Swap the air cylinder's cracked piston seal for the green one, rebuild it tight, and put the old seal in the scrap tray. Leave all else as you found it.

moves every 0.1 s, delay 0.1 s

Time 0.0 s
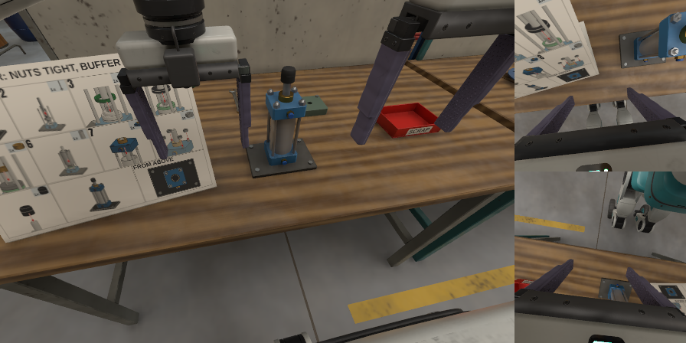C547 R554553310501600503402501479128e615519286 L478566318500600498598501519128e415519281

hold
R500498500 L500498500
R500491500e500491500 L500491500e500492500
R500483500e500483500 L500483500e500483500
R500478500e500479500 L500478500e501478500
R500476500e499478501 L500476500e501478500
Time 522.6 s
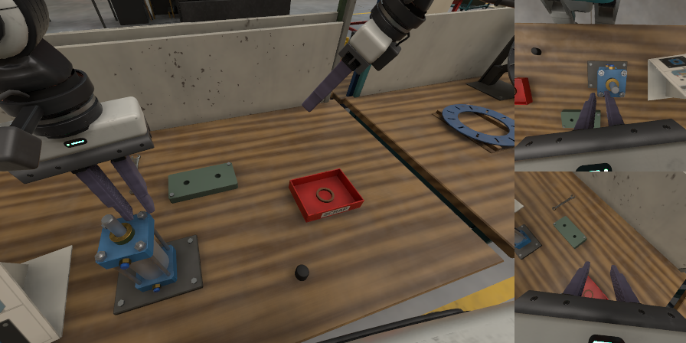C547 R528566354459588525554501584050e613517287 L451579293500600502415501448021e386515258

L500499500500443500500
L500500500500443500500e503488496
L500501500500443500500
L500501500500444500500e503489496
L500503500499444500500
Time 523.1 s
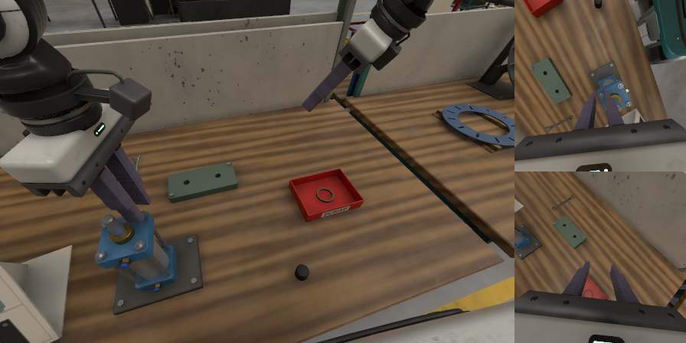C547 R528566354459588525554501584050e613517287 L452578293498600501508501400021e387509256

L500506500499445500500e503490497
L500508500500453500500
L500507499500464500479
L500504499500480500500
L500501500500493500500
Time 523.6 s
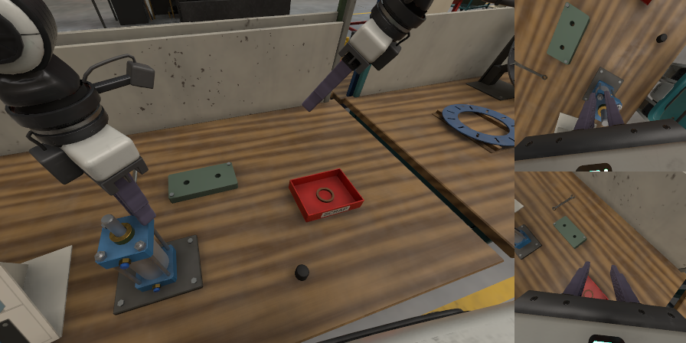C547 R528566354459588525554501584050e613516287 L453582294499600499584501446021e388505255

hold
hold
hold
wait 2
L501500500500515500500
L501500500500531500500e497505501
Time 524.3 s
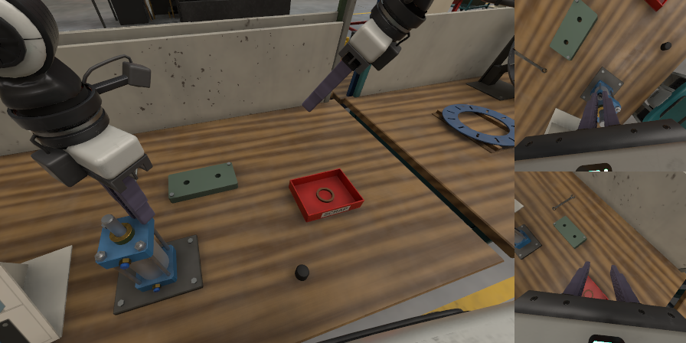C547 R528566354459588525554501584050e613517287 L453582294499600499588501452012e388505255

L501500500500544500500
L501500500500553500500e496510503
L500500500500556499500
L500500500500556499500e496510502
L500500500500557500500
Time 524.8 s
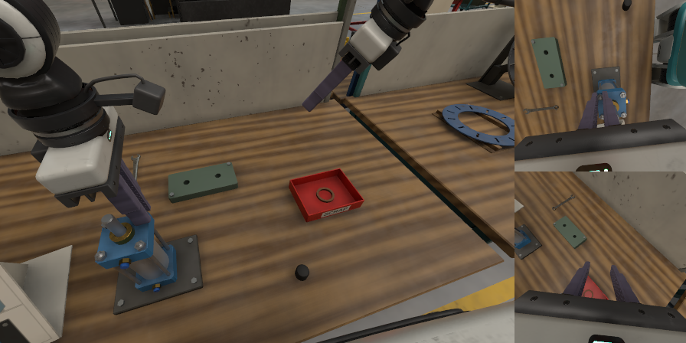C547 R528566354459588525554501584050e613516287 L452582293498600500522500402012e387510257

L500500501500557500500
L500500501500557500500e498509503
L501500501500557500500
L501500501500556499500e498508502
L501500502500556499500
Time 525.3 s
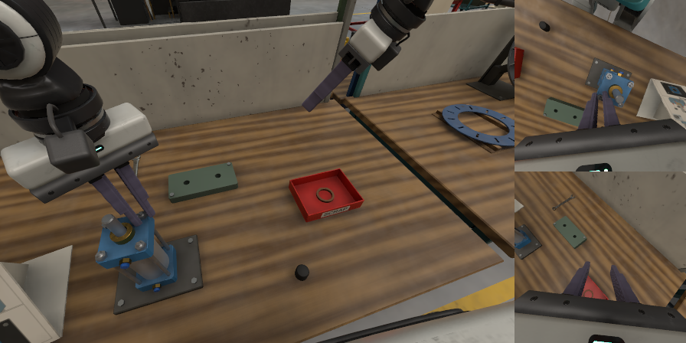C547 R528566354459588525554501584050e613517287 L451582293499600501423500436012e386516259

L501500502501557499500
L501500502501555499500e499509502
L502500502501547499500
L502499503500536499514
L502499503500521499509
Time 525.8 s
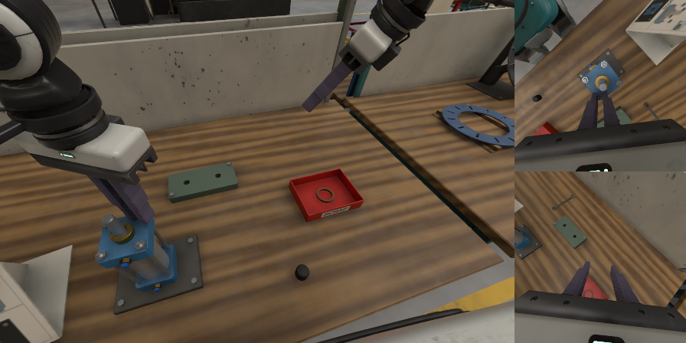C547 R528566354459588525554501584050e613517287 L451582294500600501405500532012e385520260

hold
hold
hold
hold
L500500499501497500500
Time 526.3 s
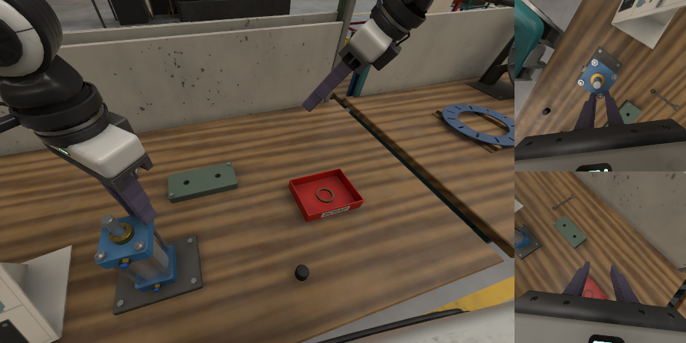C547 R528566354459588525554501584050e613517287 L451582294501600501413501549021e385521261

L500497500500485500500e500492497
L500494500500471500500
L500492500500458500500
L499493500500448500500e501489496
L499496500500444500500e502487496
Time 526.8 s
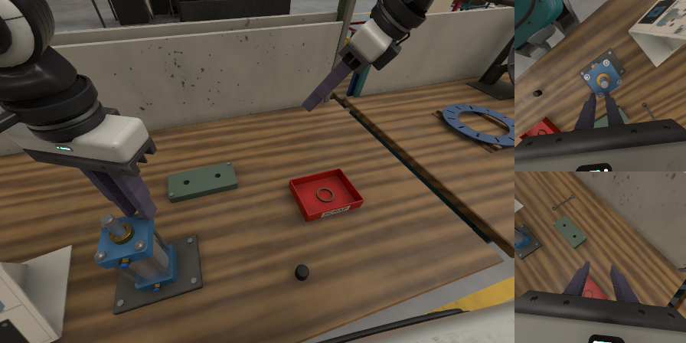C547 R528566354459588525554501584050e613516287 L451579294501600502401501510021e385518259

L500498500500443500500e502489497
L500499500500443500500
L500500500500443500500e502490496
L500500500500443500500
L500500500500443500500e503489496
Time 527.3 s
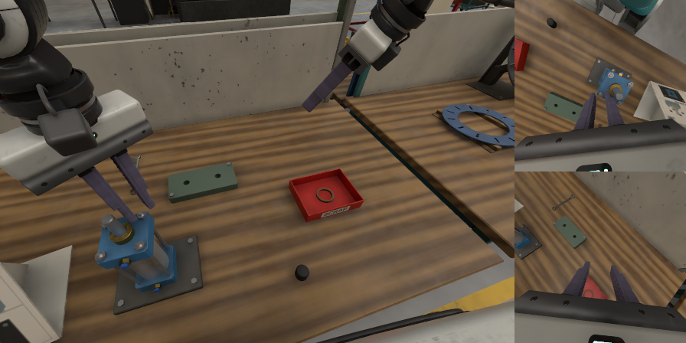C547 R528566354459588525554501584050e613517287 L452578293499600502445501417021e386512257

L500500500500443500500
L500501499500443500500e503489496
L500503500500444500500
L500506500500445500500e504490497
L500508500500453500500e504491498
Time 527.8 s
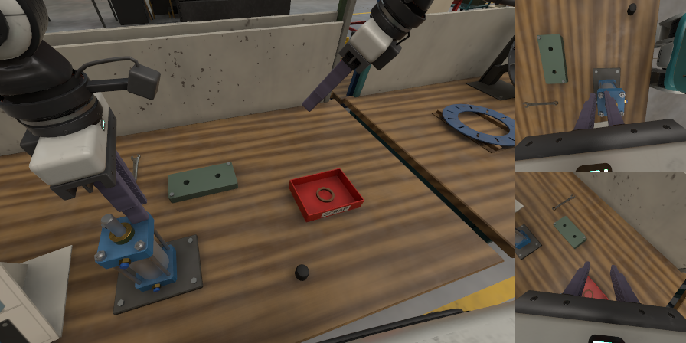C547 R528565354459588525554501584050e613517287 L453579294498600500558501418021e388505255

L501507500500464500479e502495499
L501504500500480499500e501498499
hold
L500500500500499500500
hold
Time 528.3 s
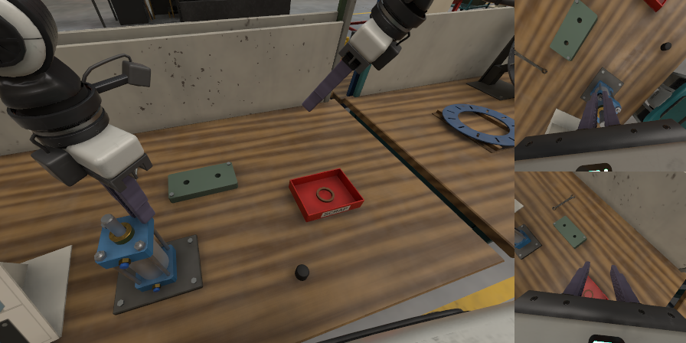C547 R528566354459588525554501584050e613516287 L453582294499600499587501451012e389503254

hold
L500500500500503500500
L500499500500514500500
L501499500500527500500
L501499500500539500500
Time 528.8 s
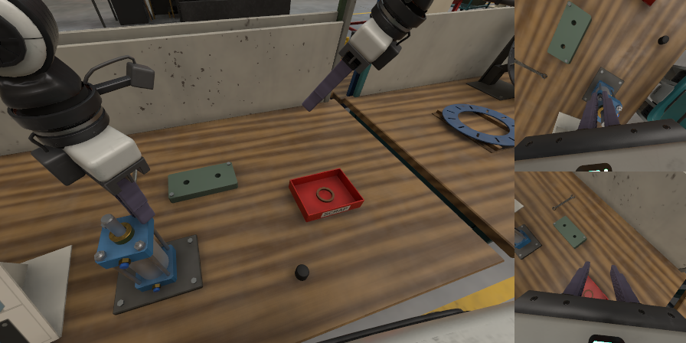C547 R528565354459588525554501584050e613516287 L453582294498600499579501439012e389504255

L500499500500548500500e497508503
L500500500500552500500
L500500501500552500500
L500500501500552500500e498509503
L500500502500552500500
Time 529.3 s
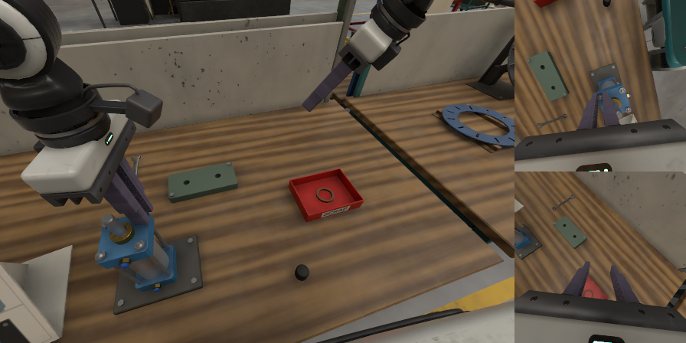C547 R528566354459588525554501584050e613517287 L452582293498600500498500400012e387510257

L499500502500552500500e498508503
L499500503500552500500
L500500503501552500500
L500500504501552499500e499508502
L500500504501552499500e499506501
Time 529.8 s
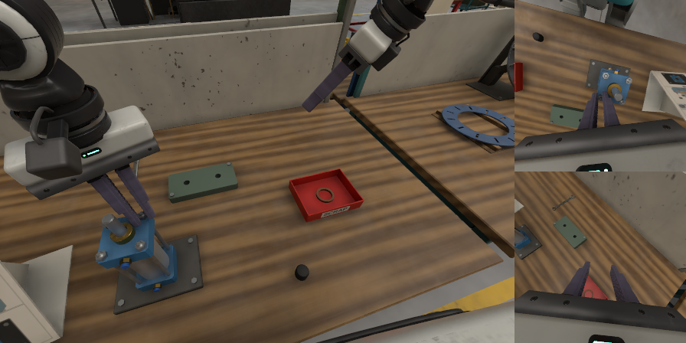C547 R528566354459588525554501584050e613517287 L451582293499600501415500448012e386515259

L501500504501551499500e499507502
L501500504501544499500e499507502
L502500504501535499500e499505501
L502500504501526499500
L502500504501520499500
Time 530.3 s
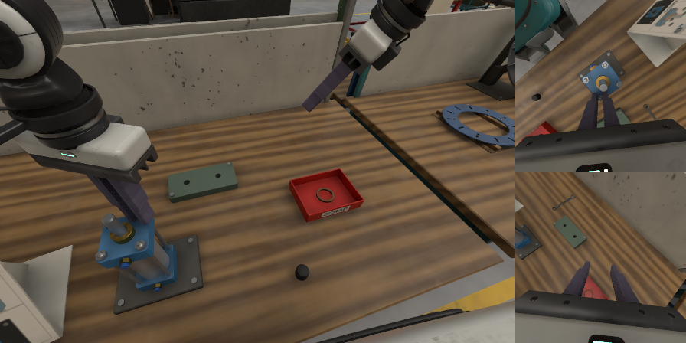C547 R528566354460588525554501584050e613517287 L450582293500600500404500527012e386518260

L503500504502517499500
L503500504502514499500
L503500504501508499500
L503500504501503499500
hold
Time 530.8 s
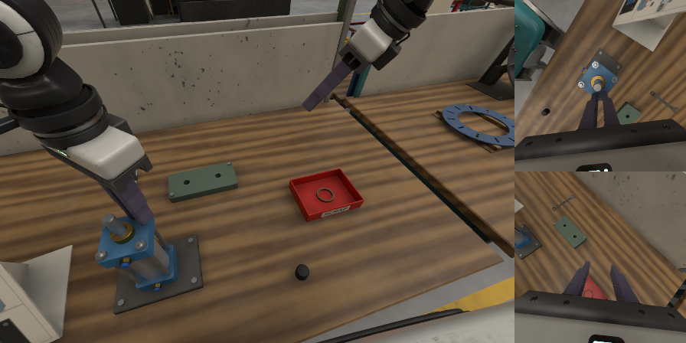C547 R528565354459588525554501584050e613517287 L450582294500600500412500548012e385520260

hold
L500500501500500500500
hold
hold
hold
L500500500500500500500
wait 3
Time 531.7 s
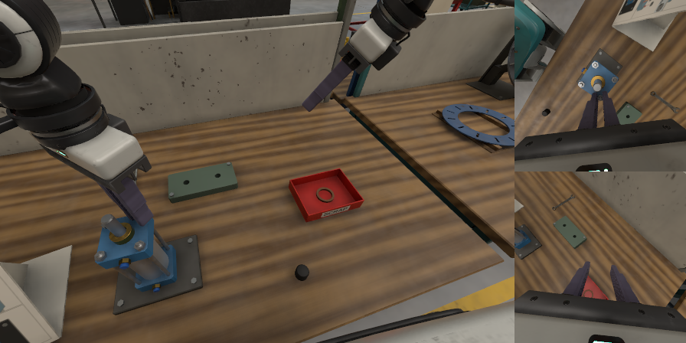C547 R528566354459588525554501584050e613516287 L450582293501600499412501548012e385520260

L500500500500500500514
L500500500500500500510
hold
hold
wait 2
L500498500
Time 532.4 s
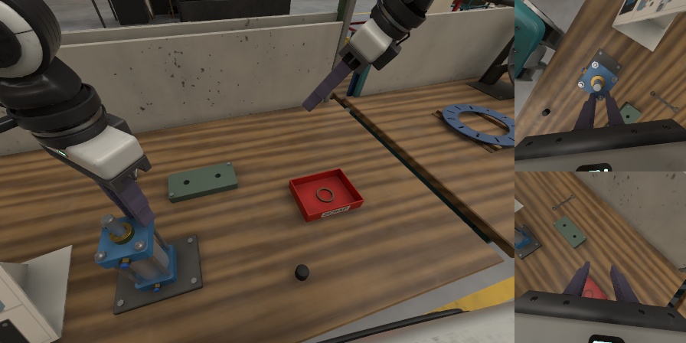C547 R528566354459588525554501584050e613516287 L450582293501600499412501548022e385520260

L501492502502501499500
L502483502502499499500
L502472498501493500500
L502466495500484500500
L503473492500471500500e504480494
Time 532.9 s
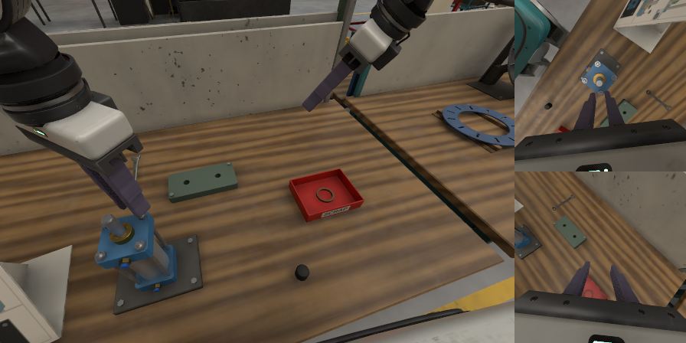C547 R528566354459588525554501584050e613516287 L451572293501600502409500542022e385517259

L504485488499460500500e503481492
L504495486499453500500e501485492
L503499486500450500500e500487491
L503500486500449500500e500487490
L504502485500450500500e501488491
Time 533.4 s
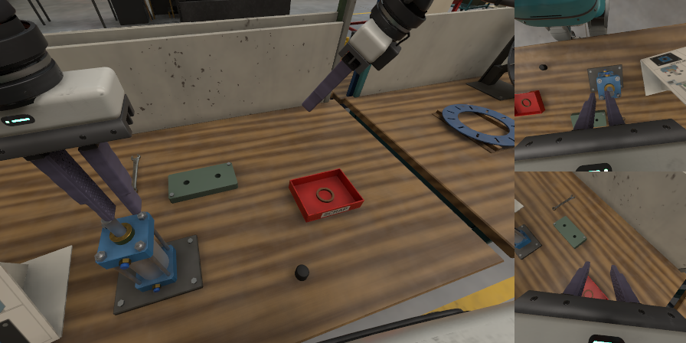C547 R528566354459588525554501584050e613516287 L453567285500600502408501461022e386508255

L504510487500456500500e501491493
L503517490499464500500e500496497
L501520494499477500500e499501500
L500519497500489500500
L500513498
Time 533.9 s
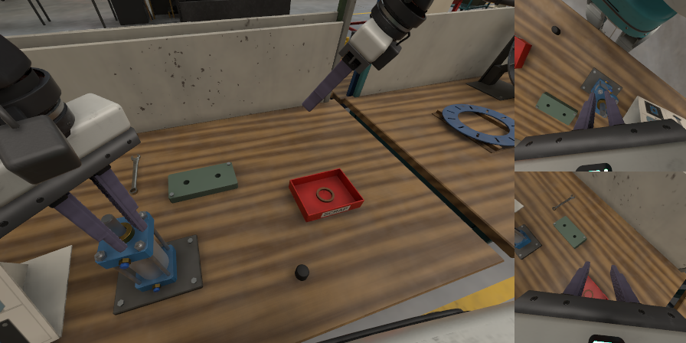C547 R528565354459588525554501584050e613516287 L455574279499600501451500413022e386504252

L500506500
hold
L500500500
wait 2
L500504501
L500508501
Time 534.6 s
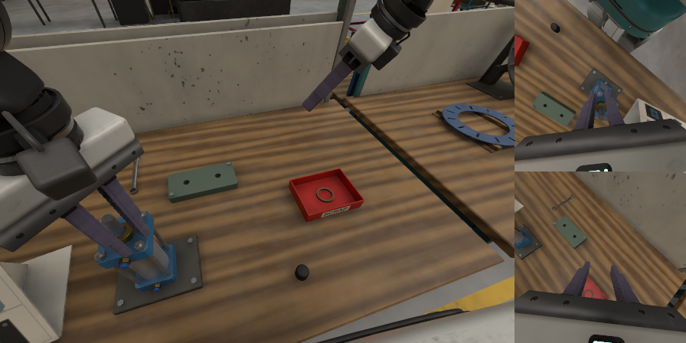C547 R528565354459588525554501584050e613516287 L455577279499600501452500412022e386505252

L501511501
L501511502
L500508501
L500504500
hold
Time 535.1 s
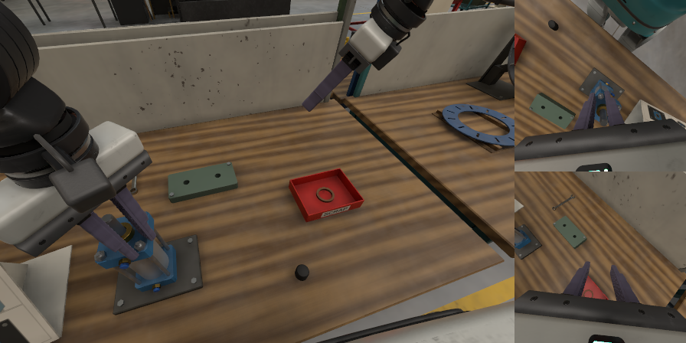C547 R528565354459588525554501584050e613516287 L455582280499600501452500412022e386508254

hold
L500500500500500500478
hold
hold
hold
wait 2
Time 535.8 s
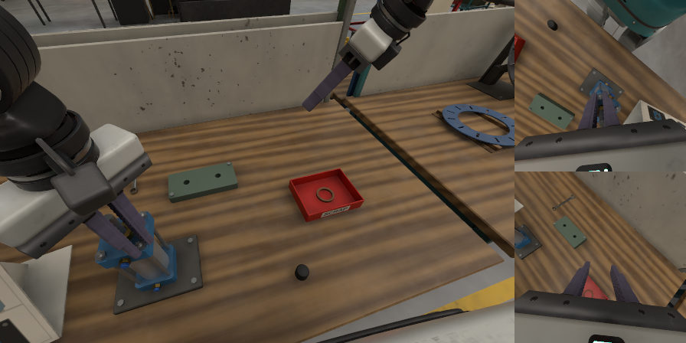C547 R528565354459588525554501584050e613516287 L455582280499600501452500412012e386508254

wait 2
L500500501500505499500
L500500501500509499500
L500500501501510500500
L500500501501508500500
L500500501501505500500
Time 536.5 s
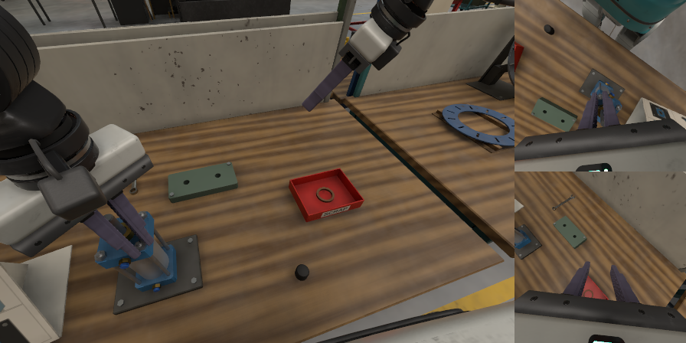C547 R528565354459588525554501584050e613516287 L455582280499600501444500417012e386509254

hold
L500500501500502500500
hold
hold
L500500501501501500514
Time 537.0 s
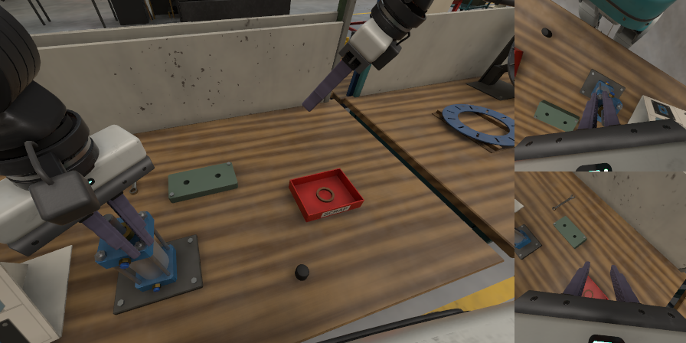C547 R528565354459588525554501584050e613516287 L455582280499600501441500419012e386509255

L500500501501501500510
hold
hold
L500500500
L500495499500500500500
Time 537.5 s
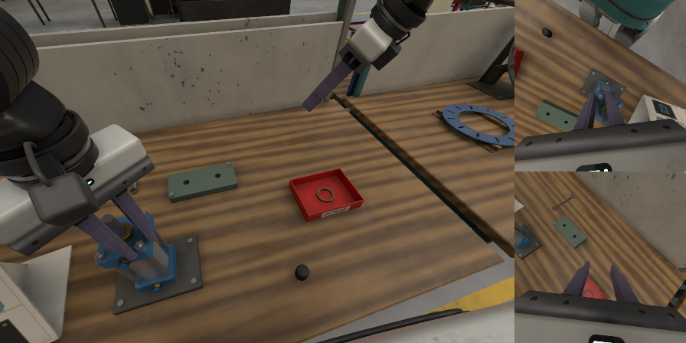C547 R528565354459588525554501584050e613516287 L455582280499600502441501420022e385509254

L501491499500499500500
L501493500e499505503
Le497518508
Le497525511
Le498526511
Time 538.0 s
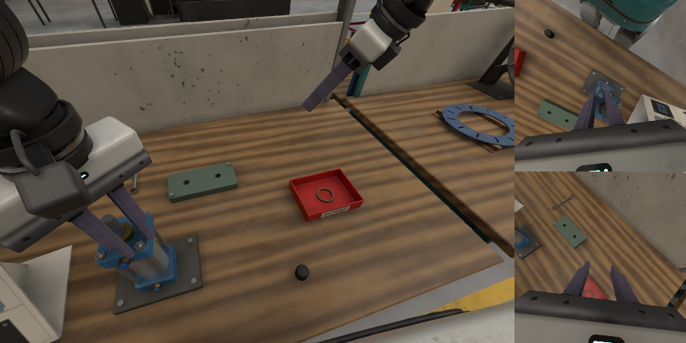C547 R528566354459588525554501584050e613516287 L455579280499600502441501419022e385512256

Le499527511
Le500528511
Le502528511
L505500500500493500526e507519512
L517499501500478500500
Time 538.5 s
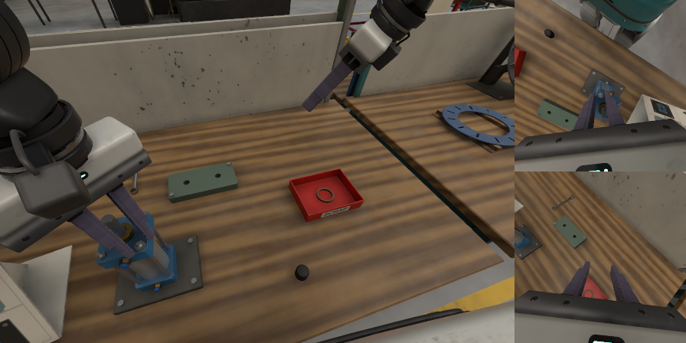C547 R528566354459588525554501584050e613516287 L456579280499600502443501418022e384527262

L529499502500464500500
L538500502499453500500
L542501501499446500500
L543502501500444500500
L542505502501444500500e538481517
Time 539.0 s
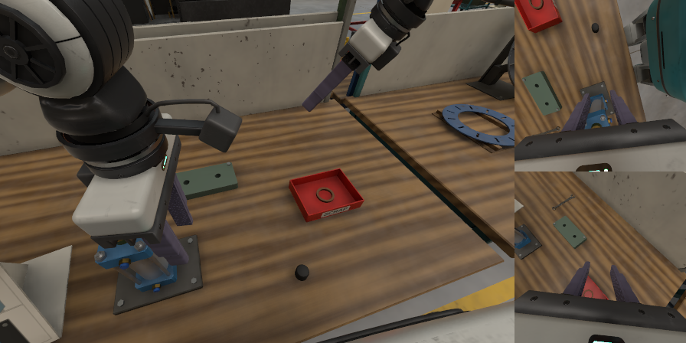C547 R528566354460588525554501584050e613516287 L475579281498600500520500402048e398523273

L542510503501444499500e537484514
L542518502500444499500e538495515
L542527500500444499500e538502515
L542534500500444499500e541507514
L542538501501444499500e543509512
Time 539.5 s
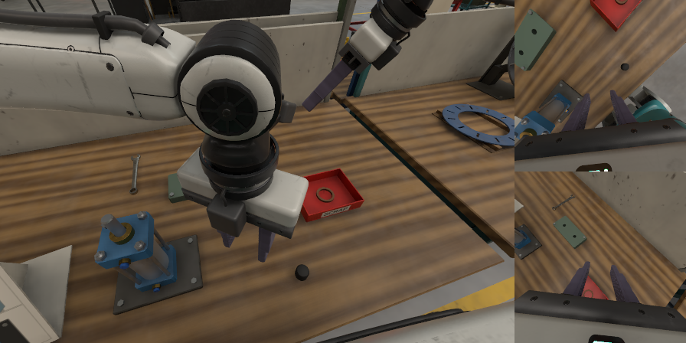C547 R528565354460588525554501584050e613516287 L499589283498600498596501471048e421517282

L542540501501444499500e544510509
L542541501500444499500e544512506
L538539501500448499500
L532532501501458499500
L522522502501471498500
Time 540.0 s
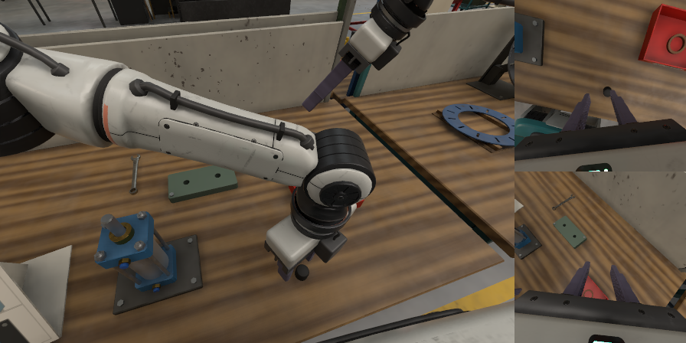C547 R528566354460588525554501584050e613516287 L520611284499600498575502566048e446523287

L510512501501486498500
L502505501
hold
hold
L500507500
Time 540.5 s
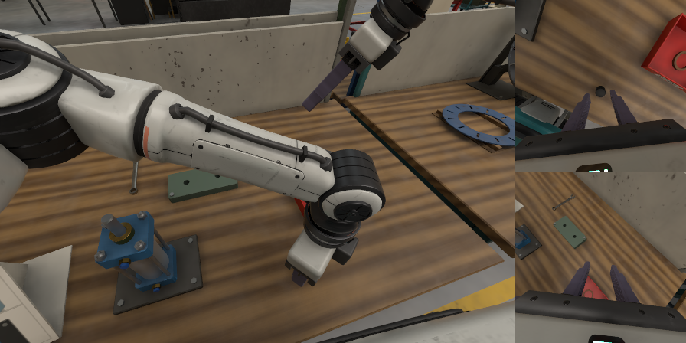C547 R528565354459588525554501584050e613516287 L524616284501600499561500579048e452527287

L500514500
L501518501
L501518502
L501513501
L500506501500500500500
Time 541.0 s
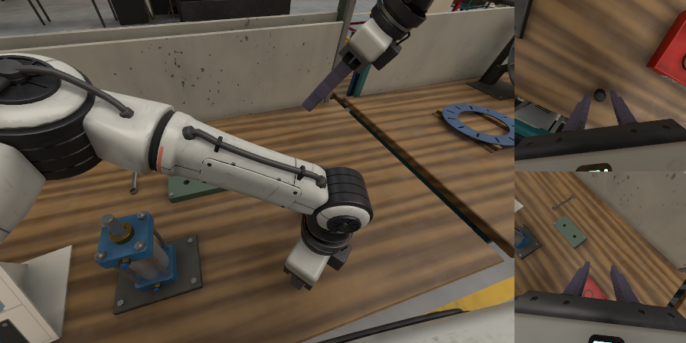C547 R528565354459588525554501584050e613516287 L524624285501600499561500579048e453531287

L500502500
hold
L500500500500500500467
hold
hold
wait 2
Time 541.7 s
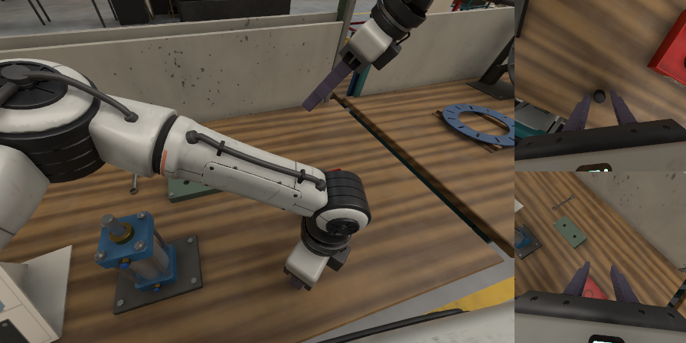C547 R528565354459588525554501584050e613516287 L525624285501600499561500579042e454532287

hold
hold
hold
L499492500
L498481499e496487499
L494466500e490478498
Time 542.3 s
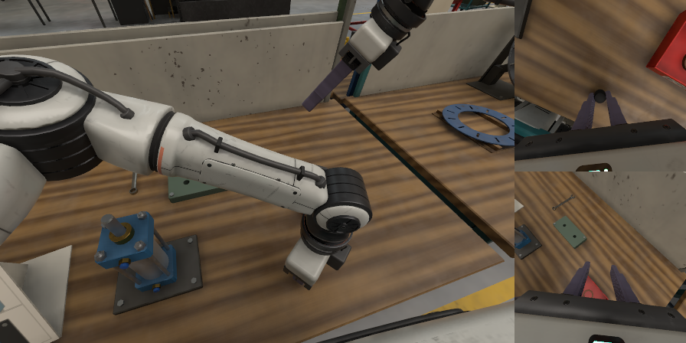C547 R528565354459588525554501584050e613516287 L524622285501600499561500579027e453531287

L487453500e482473497
L475446500499501500500e468472496
L463446500499502501500e459471493
L455449500499502501500
L451451501499503501500
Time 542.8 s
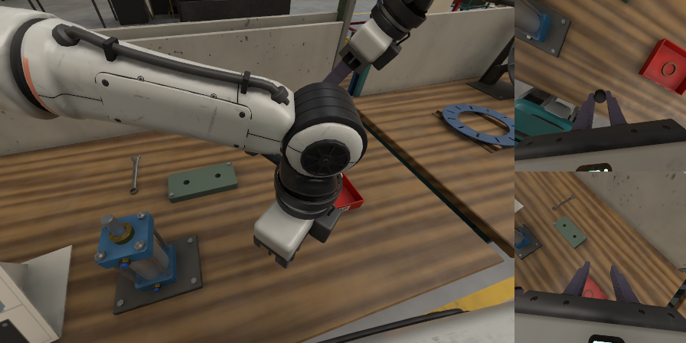C547 R528566354459588525554502584050e613517287 L511595285502600499563500578027e439517285

L450451501500503501500
L450452500500502501500
L449456499499502501500
L447463499499503501500
L444476501499503502500
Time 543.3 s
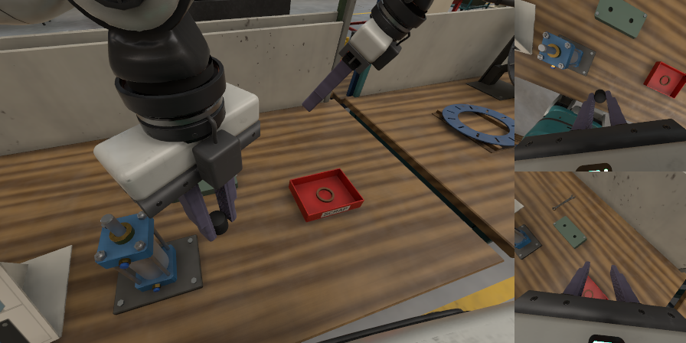C547 R528565354459588525554502584050e613517287 L484569285502600499567499575027e411507274

L441488501499503502500e455507471
L440495501499503501500e455512467
L443499501499503501500e460514467
L457502501499502501500e471514475
L472503502500502501500
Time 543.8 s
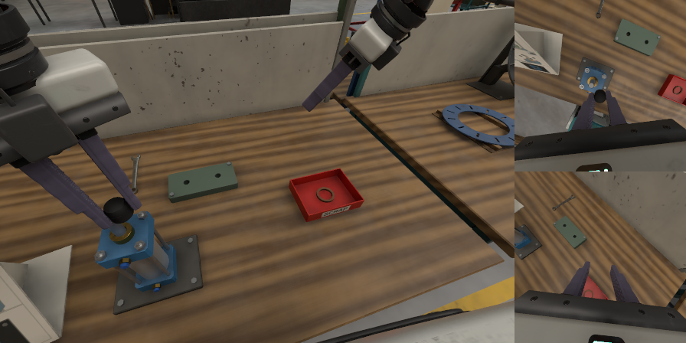C547 R528565354459588525554501584050e614517287 L453564286502600499571500571027e386512257

L486504502
L495504502
hold
hold
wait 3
L501501500
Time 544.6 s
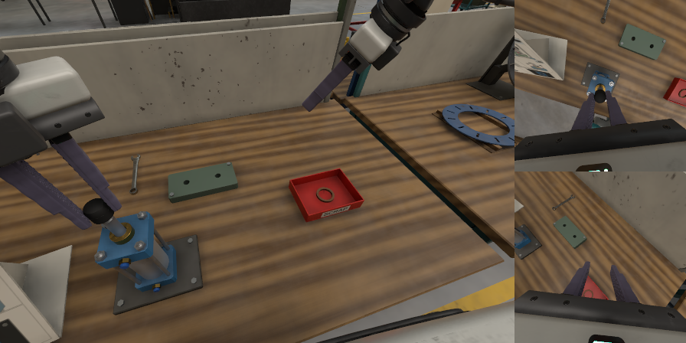C547 R528566354459588525554501584050e613516287 L448566286501600499572500570027e381515253

L501503500
L500505500
L499505500
L500504500
L500503500
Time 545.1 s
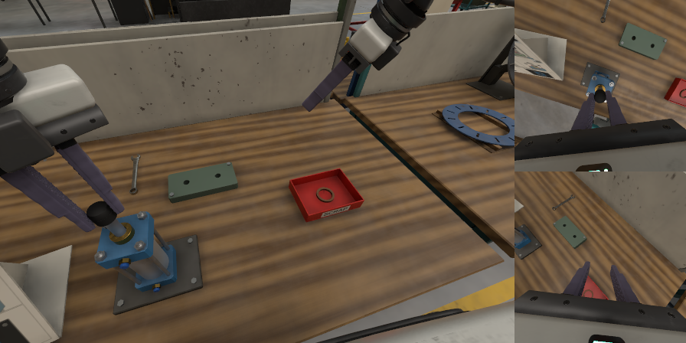C547 R528566354459588525554501584050e613516287 L448568286501600499572500570027e381516253

L500502500
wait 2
L500502500
L500503500
L500506501
L500506501
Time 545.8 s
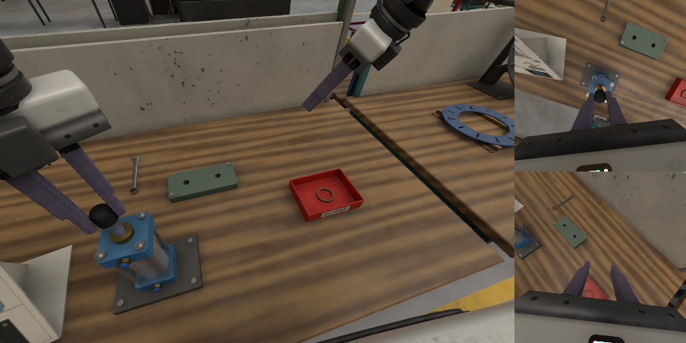C547 R528566354459588525554501584050e613516287 L448569286501600499572501570027e381517253

L500506500
L499506500
L499505500
L499506501
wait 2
L499505501
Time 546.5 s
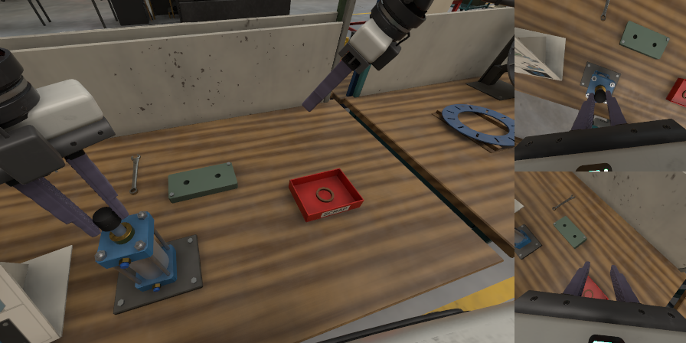C547 R528566354459588525554501584050e613517287 L448571286501600499572501570027e380518253

L500504501
L500503501
L500501501
L500500501
L500498501
hold
L500497501
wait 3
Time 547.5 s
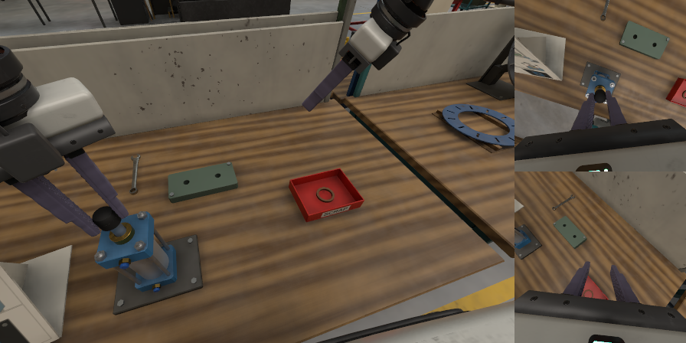C547 R528565354459588525554501584050e613516287 L448570286501600498572501570027e381518253

hold
L500499501
L500500501
L499500501500500500519
hold
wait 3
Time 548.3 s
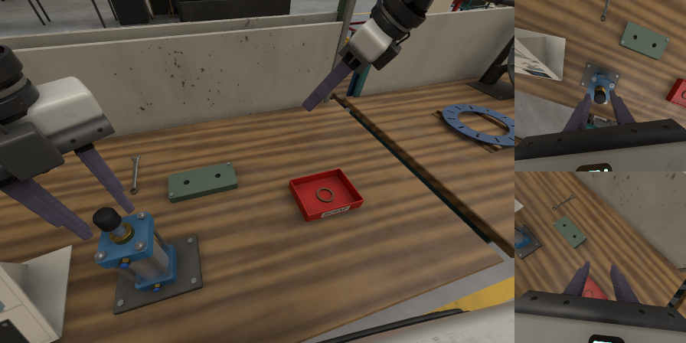C547 R528566354459588525554501584050e613516287 L448570287501600498572501570046e381518253

hold
L501499499
L500492499
L498483500
L492472502500504500500
L483465506500510500500e499488491
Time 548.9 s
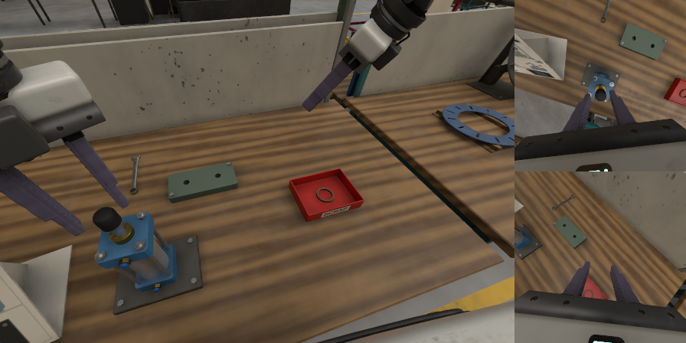C547 R528566354459588525554501584050e613516287 L447565286501600498572501569046e381516253

L467473510500518500500e492490480
L453485513500525501500e486495473
L447495514500527501500e485501473
L450499514500526500500e488504478
L462501511500520501500e492506487
